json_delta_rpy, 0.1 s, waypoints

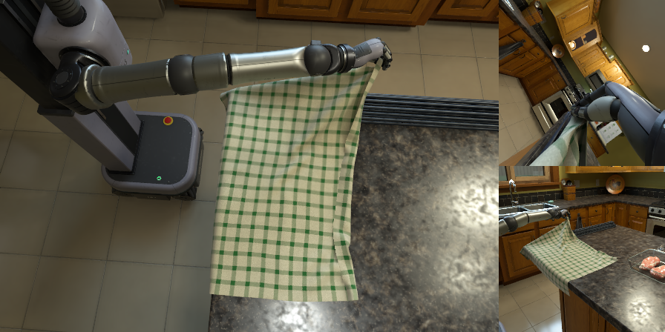R 809 -30 1035, 65 10 -75, 69 34 64, 0, tips 14 37 105, 18 42 106, 3 39 105, -10 38 102. Camera 519 -581 1767, -2 32 -95, 100 7 0

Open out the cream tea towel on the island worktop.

{"arm": {"position": {"x": 11.1, "y": -1.8, "z": -7.4}, "rotation": {"roll": 4.4, "pitch": -2.6, "yaw": -3.0}, "thumb": {"thumb_x": 5.3, "thumb_y": 41.8, "thumb_z": -28.3}, "index": {"index_x": -4.3, "index_y": -26.2, "index_z": -15.1}, "middle": {"middle_x": 1.8, "middle_y": -12.5, "middle_z": -8.1}, "ring": {"ring_x": 0.0, "ring_y": 0.6, "ring_z": 0.1}}}
